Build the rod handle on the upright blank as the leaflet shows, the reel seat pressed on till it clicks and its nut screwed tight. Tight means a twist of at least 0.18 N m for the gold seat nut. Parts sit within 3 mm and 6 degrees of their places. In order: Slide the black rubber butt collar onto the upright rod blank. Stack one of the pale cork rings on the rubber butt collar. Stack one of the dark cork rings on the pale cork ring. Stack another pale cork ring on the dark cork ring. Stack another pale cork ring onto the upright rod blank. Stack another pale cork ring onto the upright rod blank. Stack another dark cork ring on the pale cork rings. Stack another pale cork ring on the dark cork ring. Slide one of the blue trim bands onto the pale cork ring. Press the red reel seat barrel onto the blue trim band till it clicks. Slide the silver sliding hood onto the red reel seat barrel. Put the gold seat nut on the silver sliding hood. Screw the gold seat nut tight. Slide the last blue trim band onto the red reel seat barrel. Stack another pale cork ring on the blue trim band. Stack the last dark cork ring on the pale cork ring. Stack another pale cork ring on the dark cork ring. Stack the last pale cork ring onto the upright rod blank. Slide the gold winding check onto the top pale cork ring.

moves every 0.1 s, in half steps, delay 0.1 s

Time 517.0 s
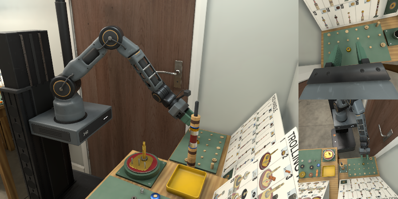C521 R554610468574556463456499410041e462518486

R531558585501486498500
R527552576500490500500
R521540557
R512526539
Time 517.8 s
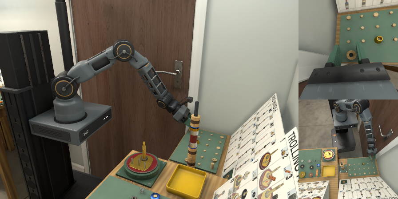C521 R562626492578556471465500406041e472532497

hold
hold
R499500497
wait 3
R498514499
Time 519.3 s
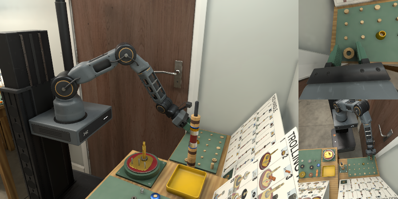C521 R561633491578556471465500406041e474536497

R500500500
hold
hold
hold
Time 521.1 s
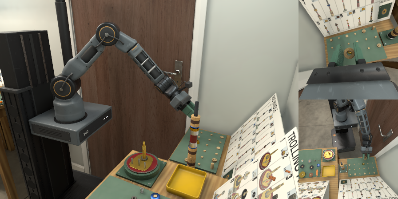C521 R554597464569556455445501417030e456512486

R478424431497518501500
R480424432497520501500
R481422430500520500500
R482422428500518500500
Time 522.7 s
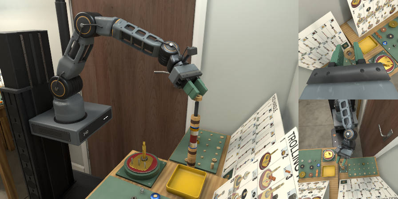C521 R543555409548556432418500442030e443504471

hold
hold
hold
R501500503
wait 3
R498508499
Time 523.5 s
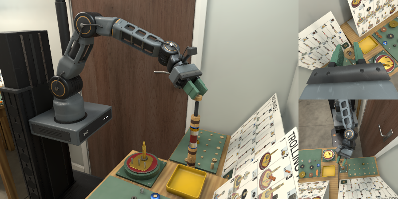C521 R543555410548556432418500442030e443504471

R496516498
R499526497
R501534498
R498548499
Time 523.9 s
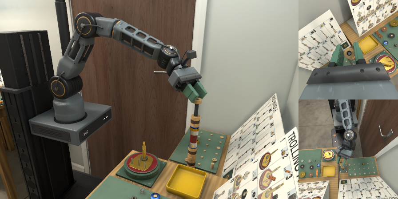C521 R543559409548556432418500442030e443504471

R498552499
R498546499
R498530499500500500515
R498514499500500500510
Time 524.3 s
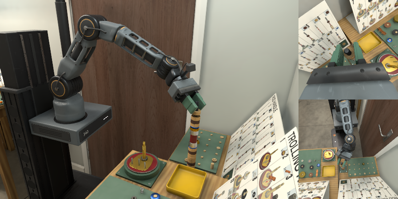C521 R543569409548556432418500442030e446506470

R498506499
hold
hold
hold
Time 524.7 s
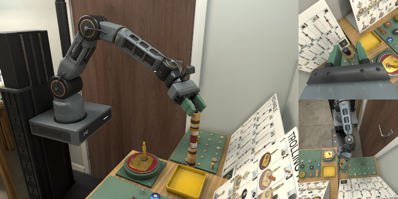C521 R543570409548556432418500442045e447506469

hold
hold
hold
hold
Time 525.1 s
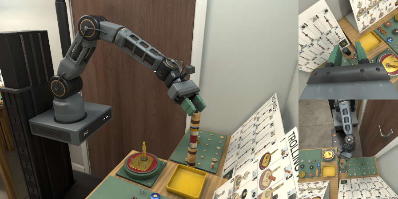C521 R543570409548556432418500442040e446506469

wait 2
R490504515
R479510532500500500496
R476522553499498502500
R480538566499494502500
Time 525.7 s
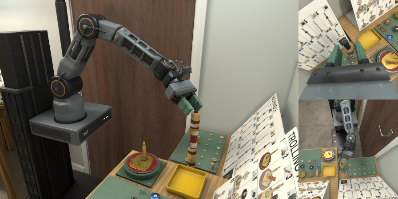C521 R540571414548556432418500442040e445505471

R501560570500488500500
R522572567500484500500
R536580563502482501500
R538578563502480501500
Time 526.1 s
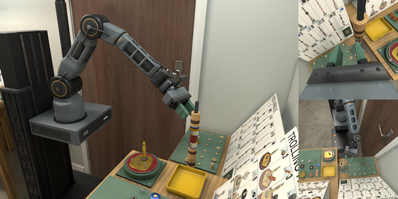C521 R542584428554556437424500435036e447506475

R538576563500480500500
R539576566500480500500
R539576566500480500500
R538574568500482500500
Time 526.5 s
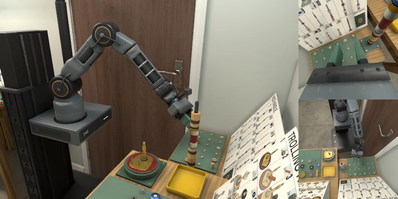C521 R550601442562556445434500425036e457513477

R538574568500484500500
R538572568501486498500
R534570562501488498500
R530566555500492500500
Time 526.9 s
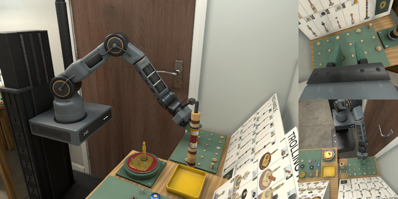C521 R558617456568556453443500418036e467523482

R523552543
R516532530500498500500
R508514515
hold
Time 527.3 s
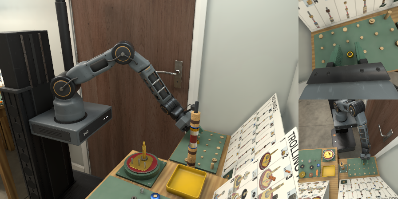C521 R562626465569556454445500416036e473533486

hold
hold
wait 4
R499516497
R500532496
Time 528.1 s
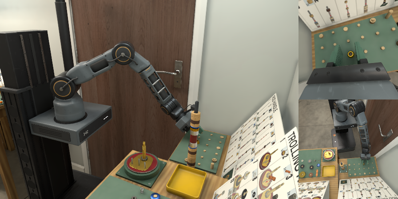C521 R562626465569556455445500416036e473533486

R500538496
R501530498
R498518499
hold
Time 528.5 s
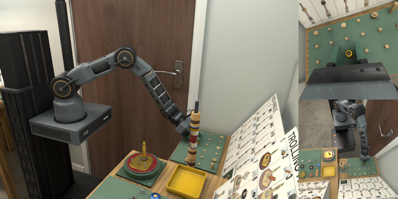C521 R562633464569556455445500416036e476538486

hold
R500500500502500501464
hold
R500502500
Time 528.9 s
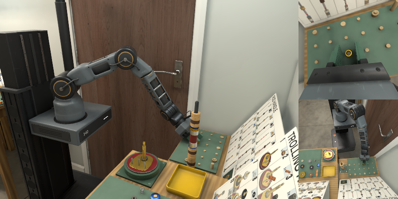C521 R562634464569556455445500416035e476539486

hold
hold
hold
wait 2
R500482500
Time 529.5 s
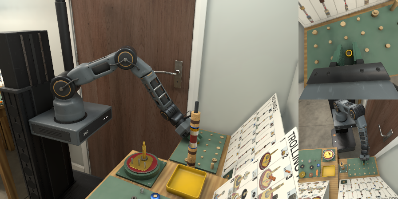C521 R562634464569556455445500416025e476539486

R499460497
R491432482500504500500
R483414467500508500500
R476406454500512500500
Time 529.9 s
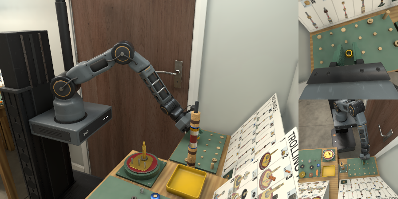C521 R561624462569556454444500417025e473533485

R472406448500514500500
R472406444500514500500
R474404445500516500500
R474404445499516502500
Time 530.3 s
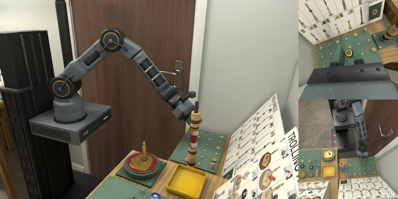C521 R555604451564556448436501423025e463519481

R475406443499514502500
R476406441500514500500
R478408442498516499500
R477406444498516499500
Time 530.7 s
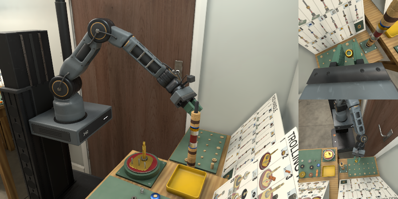C521 R550583439558556441429500430025e452509478

R476404445500514500500
R475406443500514500500
R478416437500514500500
R484436425500512500500
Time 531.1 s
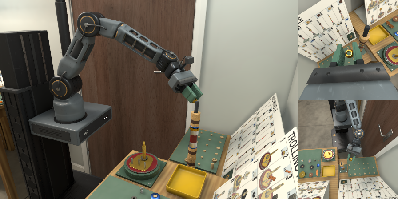C521 R545564427551556435421500438025e444503476

R488458416500508500500
R495484428
R500500451498502499500
R501504476
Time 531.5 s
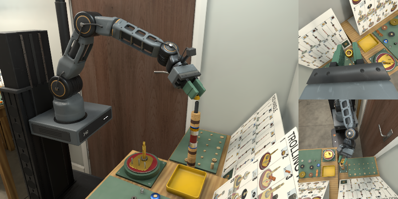C521 R543557411548556433419501442025e442503472

hold
hold
hold
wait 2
R500506500
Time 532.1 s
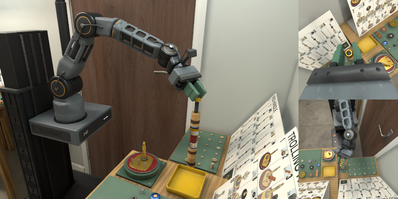C521 R543557409548556432418500442025e443504471

R502512501
R502510501
hold
hold
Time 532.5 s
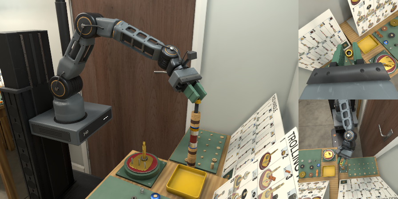C521 R543559409548556432418500442025e443504471

hold
R500500500
R500504500
R500508500
R500514500
R498518499
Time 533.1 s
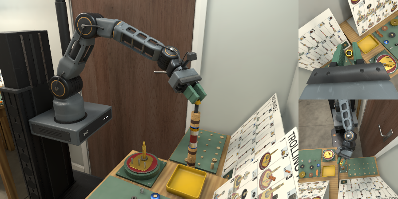C521 R543560409548556432418500442025e444504471

R498526499
R500532500
R499530502
R499522502500500500515
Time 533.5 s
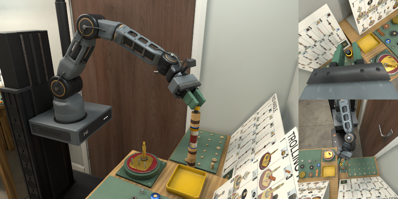C521 R543566409548556432418500442025e445505470

R498512499500500500510
R498506499
R500502500
hold
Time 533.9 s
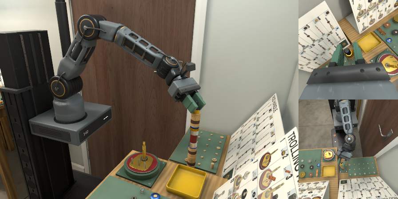C521 R543568409548556432418500442032e446506470

hold
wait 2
R492498512
R481494524500500500525
R469484540
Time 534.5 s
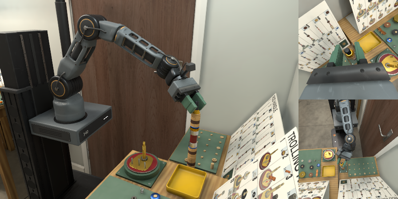C521 R542568410548556432418500442035e445506470

R459478551
R454470560
R454466564
R459464560
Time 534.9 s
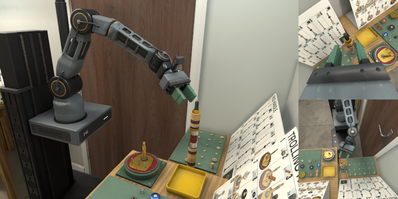C521 R534563421548555432418500442046e437500476

R464464554
R473472540
R481482529
R491494513
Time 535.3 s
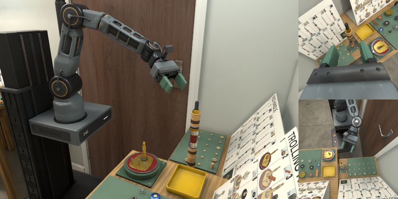C521 R527556432548555432418501442060e426496481

hold
hold
hold
hold
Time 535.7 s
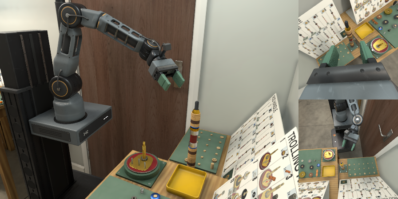C521 R526555434548556432418500442060e425495481

hold
hold
hold
hold
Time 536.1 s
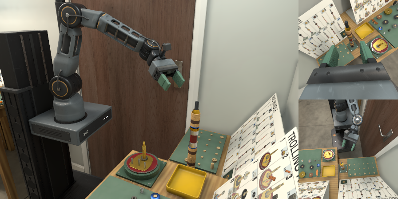C521 R526555434548556432418500442060e425495481

hold
hold
hold
hold
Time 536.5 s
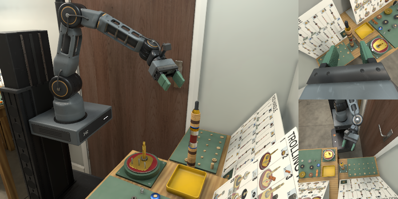C521 R526555434548556432418500442060e425495481

done
